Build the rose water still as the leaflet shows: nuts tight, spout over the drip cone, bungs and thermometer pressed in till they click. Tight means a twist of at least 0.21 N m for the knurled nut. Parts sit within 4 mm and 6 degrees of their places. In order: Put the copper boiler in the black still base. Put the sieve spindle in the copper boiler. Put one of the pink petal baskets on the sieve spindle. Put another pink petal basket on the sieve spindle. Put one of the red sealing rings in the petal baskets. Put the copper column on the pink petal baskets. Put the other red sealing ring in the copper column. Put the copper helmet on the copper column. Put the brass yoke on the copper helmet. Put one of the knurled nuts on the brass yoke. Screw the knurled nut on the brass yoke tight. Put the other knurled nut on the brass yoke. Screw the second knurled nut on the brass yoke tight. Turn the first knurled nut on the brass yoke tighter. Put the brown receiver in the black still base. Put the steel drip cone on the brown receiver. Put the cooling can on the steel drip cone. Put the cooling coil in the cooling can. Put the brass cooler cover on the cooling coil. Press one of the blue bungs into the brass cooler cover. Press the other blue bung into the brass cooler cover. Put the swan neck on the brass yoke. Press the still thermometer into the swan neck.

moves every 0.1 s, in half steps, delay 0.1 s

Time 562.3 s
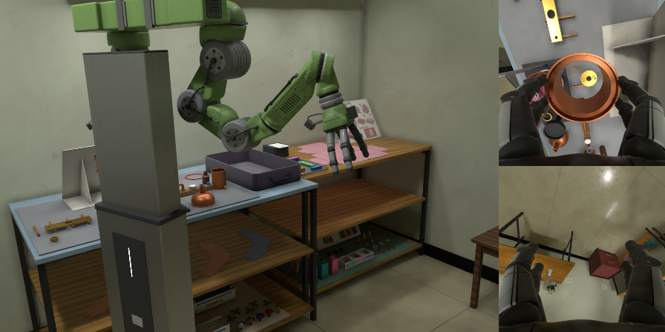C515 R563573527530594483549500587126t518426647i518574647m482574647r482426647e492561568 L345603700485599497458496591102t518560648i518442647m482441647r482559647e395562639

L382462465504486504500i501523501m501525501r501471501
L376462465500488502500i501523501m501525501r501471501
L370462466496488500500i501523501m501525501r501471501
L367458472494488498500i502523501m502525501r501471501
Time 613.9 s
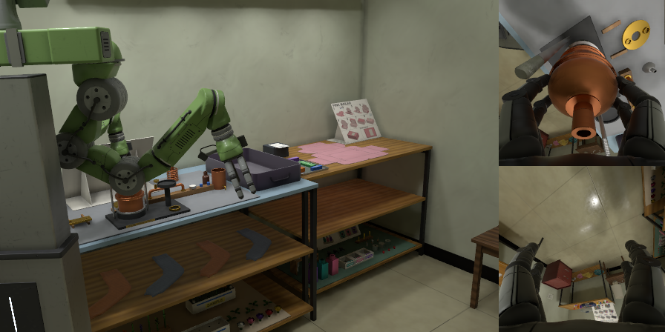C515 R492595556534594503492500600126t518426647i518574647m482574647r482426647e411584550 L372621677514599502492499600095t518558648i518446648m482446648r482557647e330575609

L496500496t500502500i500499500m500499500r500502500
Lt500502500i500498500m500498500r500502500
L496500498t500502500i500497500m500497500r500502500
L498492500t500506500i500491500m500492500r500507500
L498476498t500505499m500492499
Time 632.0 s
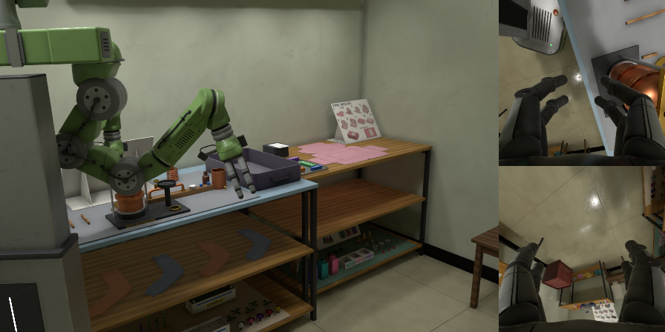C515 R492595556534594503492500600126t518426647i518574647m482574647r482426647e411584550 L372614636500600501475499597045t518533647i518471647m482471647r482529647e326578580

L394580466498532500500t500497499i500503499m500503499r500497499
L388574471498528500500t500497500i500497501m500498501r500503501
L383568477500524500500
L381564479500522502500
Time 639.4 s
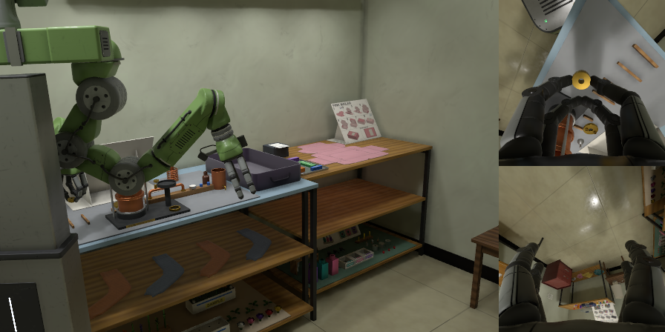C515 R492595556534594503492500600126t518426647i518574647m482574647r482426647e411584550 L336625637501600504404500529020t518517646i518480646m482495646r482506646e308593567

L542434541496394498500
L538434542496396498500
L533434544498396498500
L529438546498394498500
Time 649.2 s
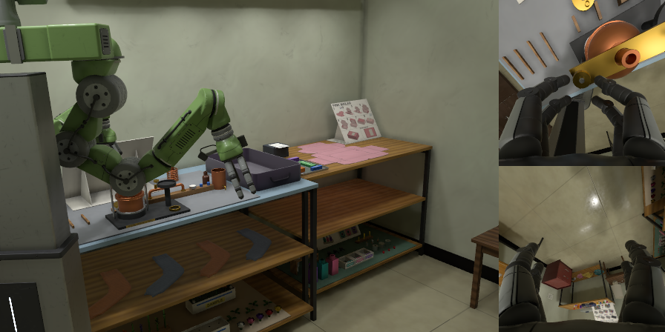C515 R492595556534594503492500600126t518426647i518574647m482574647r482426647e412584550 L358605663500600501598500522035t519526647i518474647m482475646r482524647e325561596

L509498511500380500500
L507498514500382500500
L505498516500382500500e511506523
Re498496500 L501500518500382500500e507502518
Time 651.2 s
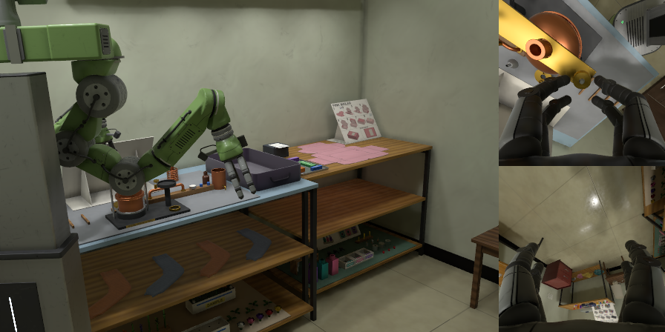C515 R492595556534594503492500600126t518426647i518574647m482574647r482426647e411584550 L353606669500600500477500403035t519526647i518475647m482475646r482525647e323568602

L499504486500430500500
L500500492500462500500
L498500496
hold
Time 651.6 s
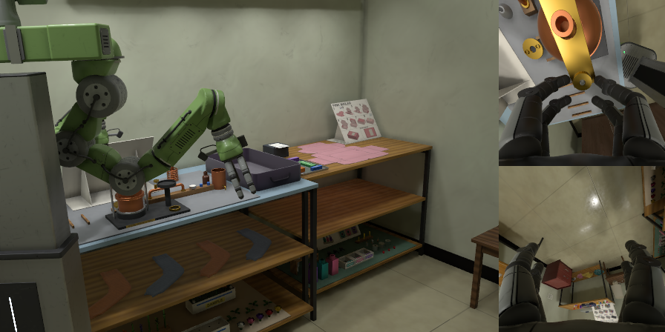C515 R492595556534594503492500600126t518426647i518574647m482574647r482426647e411584550 L353607667500600500529500404035t519526647i518475647m482475646r482525647e323572601

hold
L498498500500500500500t500494500i500505500m500505500r500494500
hold
Lt500494500i500505500m500505500r500494500
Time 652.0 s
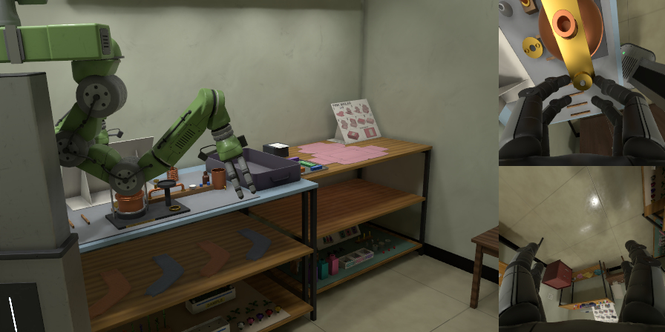C515 R492595556534594503492500600126t518426647i518574647m482574647r482426647e411584550 L353607667500600499529499404030t519523647i518477647m482477647r482522647e323572601

L498500498500504500500t500498500i500502500m500502500r500499500
L496500500500524500500t500493498i500508498m500507498r500492497
L496498504500550500500t500488495i500515494m500515494r500484493
L497498510500580500500t500488495i500516494m500515494
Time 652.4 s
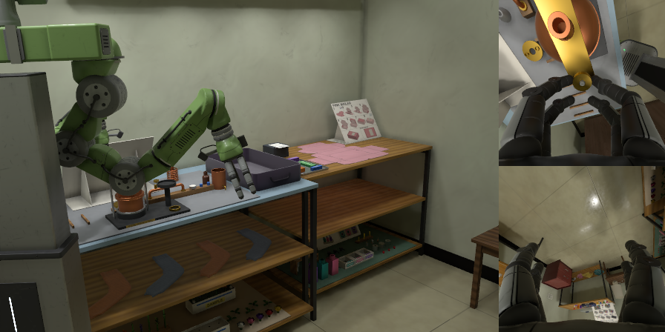C515 R493595556534594503492500600126t518426647i518574647m482574647r482426647e411584550 L353607667500600499518499402022t519519647i518480646m482483646r482516646e324572601

L499496514500602500500t500490496i500514494m500509496r500491496
L503496514500614498500t500489496i500515495m500504499r500497499
L507498512500618498500t499490497i500513496m500501501r500499501
L511496511502618498500t499491497i500512496
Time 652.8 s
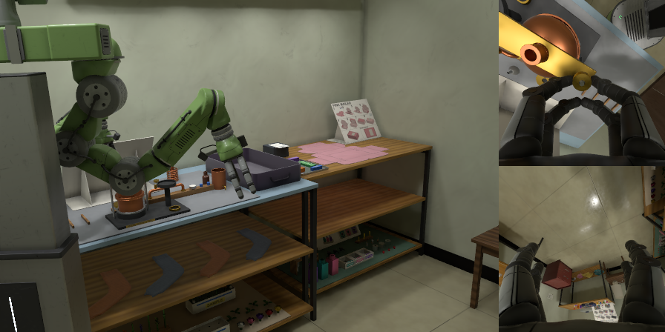C515 R492595556534594503492500600126t518426647i518574647m482574647r482426647e411584550 L353607670500600499449499414021t519518646i518481646m482493642r482506642e324568603

L514496507502618500500i500511497m500499501r500500501
L514496503500618500500t500493498i500509497m500497501r500502501
L516498501500618500500t500495498i500507498m500495501r500504501
L516498497500616498500t500497499i500505499m500494502r500506502
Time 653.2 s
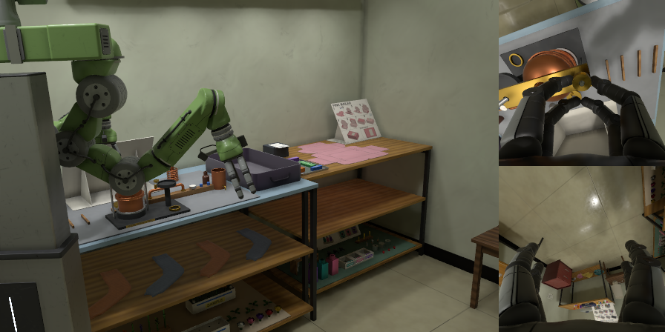C515 R492595556534594503492500600126t518426647i518574647m482574647r482426647e411584550 L356607672499600500402499481021t518518647i518481646m482491644r482507643e325564604

L516498495500616498500i500504499m500495502r500506502
L515498491500618500500
L513498489500618500500t500495498i500506498m500501500r500500501
L511498485500618500500t500494498i500507497r500498499
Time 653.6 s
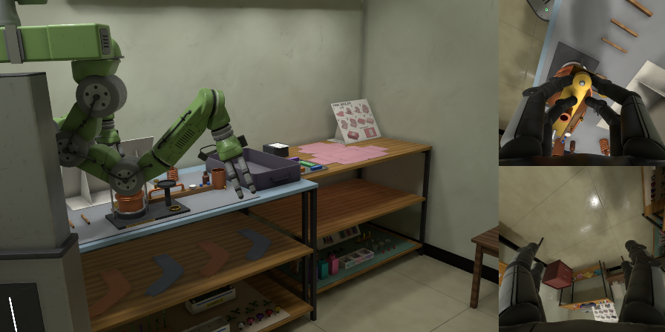C515 R492595556534594503492500600126t518426647i518574647m482574647r482426647e411584550 L360607671500600500421500561022t518519647i518481647m482485645r482513645e327560603

L507498482500616500500i500507498m500502499
L503498480500616500500
L499498480500618500500e497498486
L495498480500618500500i500508497e495504486
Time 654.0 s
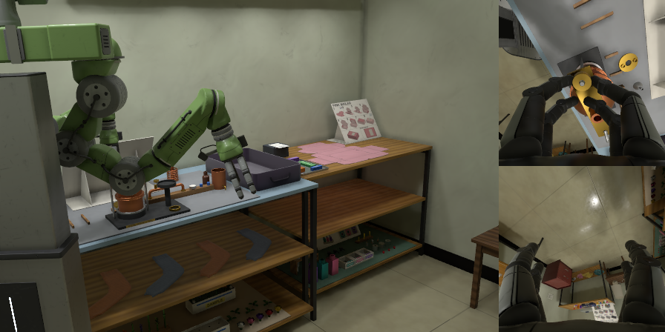C515 R493595556534594503492500600126t518426647i518574647m482574647r482426647e411584550 L362607668500600500491500600022t518519647i518481646m482487645r482511644e327556600

L493496482500618500500r500499500e495506488
L489496481500618500500e493504488
L485498483500618500500t500494498e491504487
L483498487500618500500m500501500e491500489
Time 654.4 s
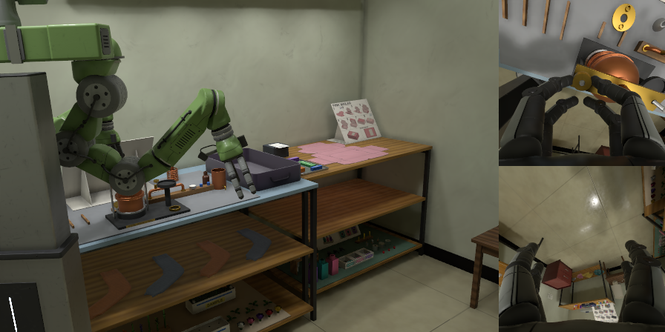C515 R492595556534594503492500600126t518426647i518574647m482574647r482426647e411584550 L360607665500600500569500573022t518519647i518481646m482488645r482510644e326558597

L481498491500618500500e490500493
L480498495500618500500e490502497
L478500499500614500500e492502500
L482500501500594500500i499507498m500499500r500501500e494500502
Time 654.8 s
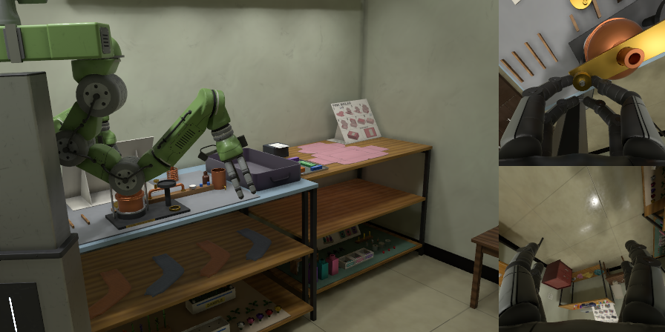C515 R493595556534594503492500600126t518426647i518574647m482574647r482426647e411584550 L357607663501600500600499498022t518519647i518481646m482488644r482510644e323558595

L486498501500568500500t500495498i499506498
L492498502500538500500i499506499
Lt500494498i499507498
Lt500492497i499509497m500503499r500498499
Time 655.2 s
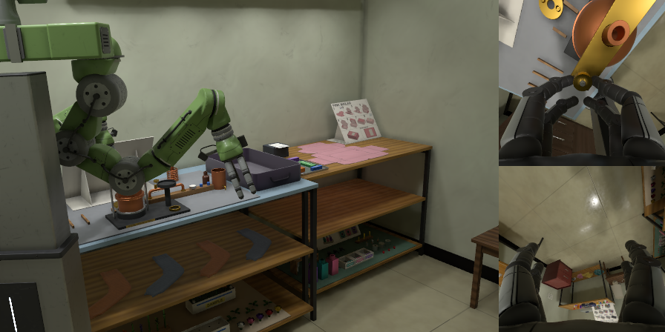C515 R493595556534594503492500600126t518426647i518574647m482574647r482426647e411584550 L355607664501600500590499457022t519519647i518481646m482487645r482511644e322558595

Lt500491498i499510497m500504499r500496499
Lt500493498i499508498m500503499r500497499
L496498498t500498499i500502499m500499500r500501500
Lt500501500i500499500m500497501r500503501
Lt500502500i500498500m500496501r500504501
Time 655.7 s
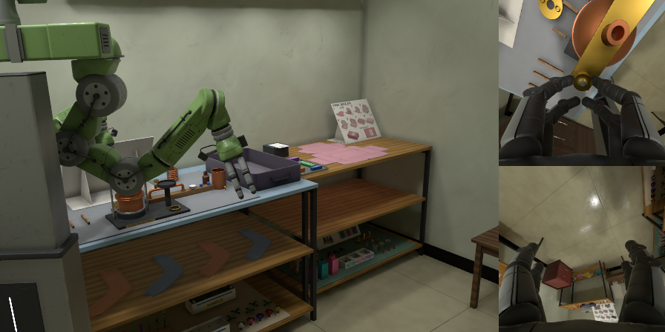C515 R493595556534594503492500600126t518426647i518574647m482574647r482426647e411584550 L355607664500600500590499457022t519520647i518481646m482490644r482508643e322557595

L498498498500496500500t500502500i500498500m500496501r500504501
L500496496500478500500t500502499i500497500m500496500r500504500
L506494494500452500500t500504500i500495500m500492501r500508501
L510492495500420500500i500496500m500491501r500510502
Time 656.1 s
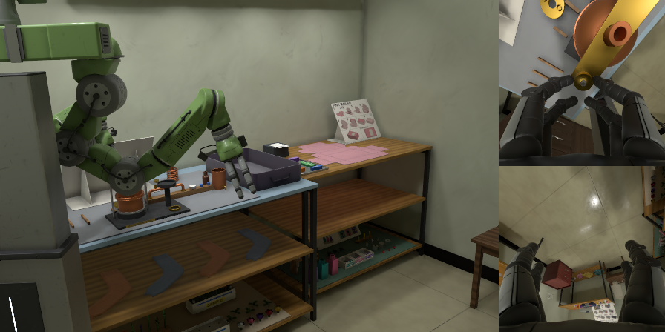C515 R492595556534594503492500600126t518426647i518574647m482574647r482426647e411584550 L355607664500600500593499463027t519523647i518479646m482486645r482513644e322558595

L514490499500396500500t500502500m500492501r500509502
L516492501500384500500m500495501r500507501
L516494503500380500500m500497501r500504501
L514496505500380500500m500498501
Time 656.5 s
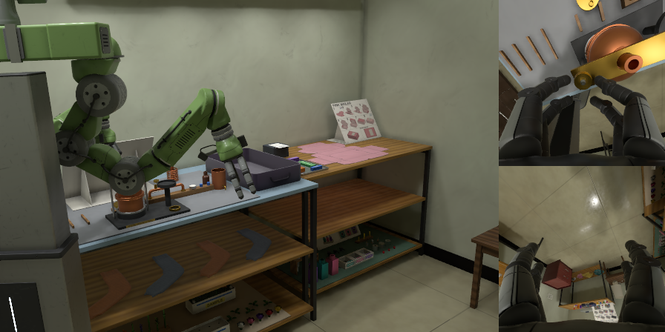C515 R492595556534594503492500600126t518426647i518574647m482574647r482426647e411584550 L358606664500600500596500529034t519525647i518475646m482477646r482522646e324560597

L512498509500380500500
L509498513500382500500
L505498514500382500500
L501500516502380500500e507508520
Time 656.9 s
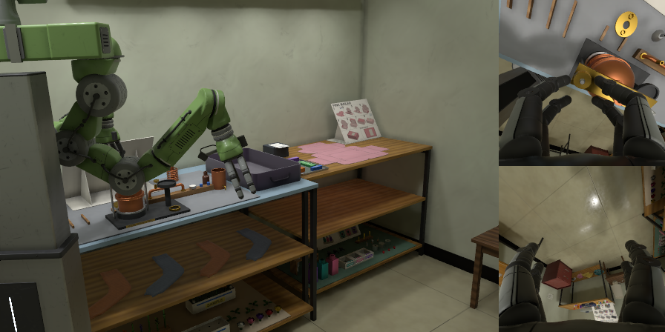C515 R492595556534594503492500600126t518426647i518574647m482574647r482426647e411584550 L361605666500600500541500591034t519525647i518475646m482475647r482525647e327564600

L497500516502380500500e505504516
L493498516500382500500e503498514
L489496517500382500500e499496514
L487496513500380500500e497498512
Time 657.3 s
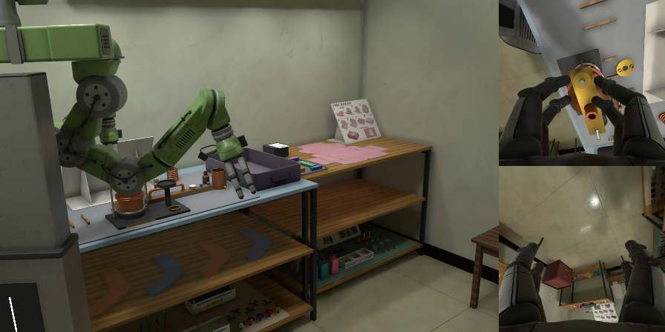C515 R493595556534594503492500600126t518426647i518574647m482574647r482426647e411584550 L361606669500600500459500591034t519525647i518475646m482475647r482525647e328565603

L483500509500380500500e496500506
L482498505502382500500e492500502
L480496503502382500500e492500500
L480498499500382500500e490502497
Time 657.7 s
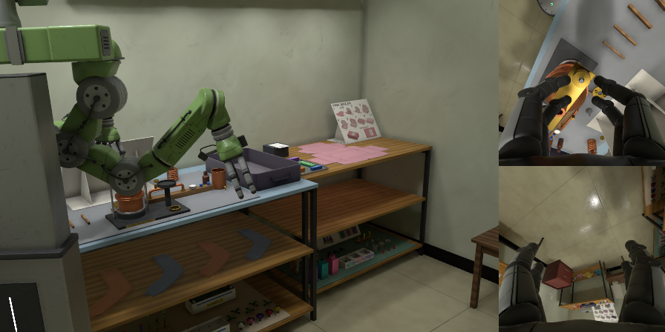C515 R492595556534594503492500600126t518426647i518574647m482574647r482426647e411584550 L359605672499600500404499529034t519525647i518475646m482475647r482525647e327565605

L480500495500380500500e490502495
L481502489500380500500e490502491
L483500487500380500500e489502489
Re500502500 L485500483500382498500e491500485
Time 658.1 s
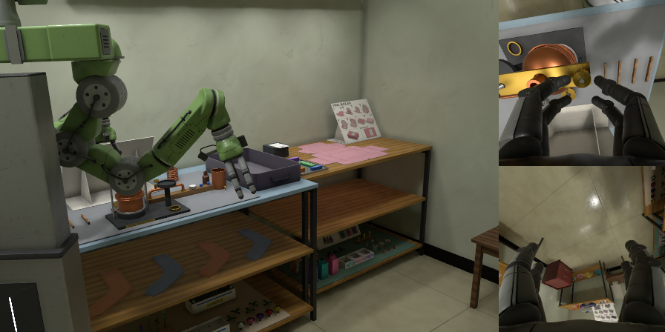C515 R492595556534594503492500600126t518426647i518574647m482574647r482426647e411584550 L355605672499600500415499447034t519525647i518475646m482475647r482525647e325565604

L489502481500382500500e491504485
L493506480500382500500e495512488
L497508482500384500500e499518490
L499506486500404500500
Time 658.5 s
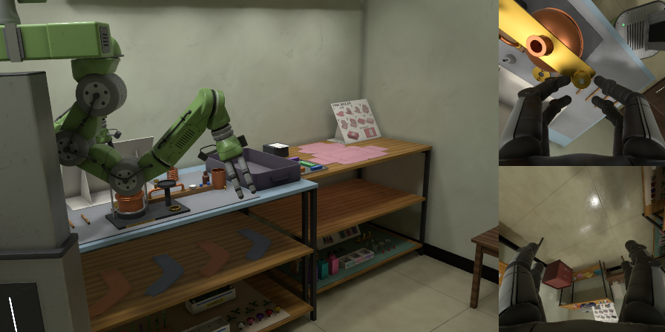C515 R492595556534594503492500600126t518426647i518574647m482574647r482426647e411584550 L353606668500600499483499401034t519525647i518475646m482475647r482525647e323566601

L501504488500430500500
L498502492500462500500
L498502494500486500500
L498498498
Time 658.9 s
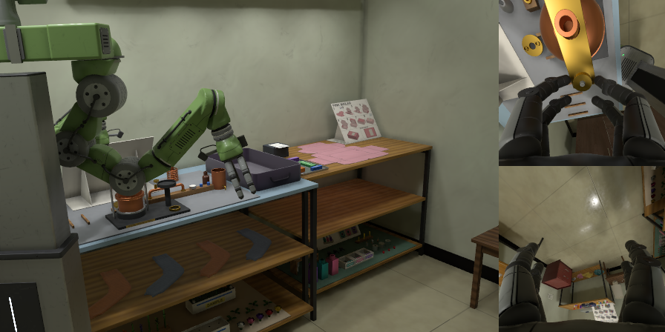C515 R492595556534594503492500600126t518426647i518574647m482574647r482426647e411584550 L353608666500600500535500406034t519525647i518475646m482475647r482525647e323570600

L498498498
Lt500497500i500502500m500503500r500497500
Lt500495500i500505500m500505500r500495500
L496498498t500495500r500495500
